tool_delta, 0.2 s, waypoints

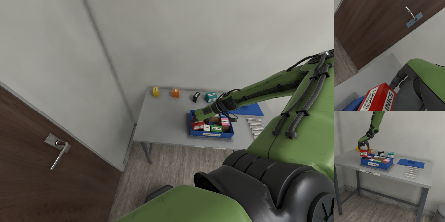R 184 595 386, -4 97 25, -98 0 -19, 40, tips 14 7 125, 15 81 126, 6 44 66, -10 41 59. Base. Head -25 52. Camera 758, 0 79 61, 100 0 0

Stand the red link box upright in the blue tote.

R494488507506500521485t501506500i500495500m500500500r500500500 B500500500
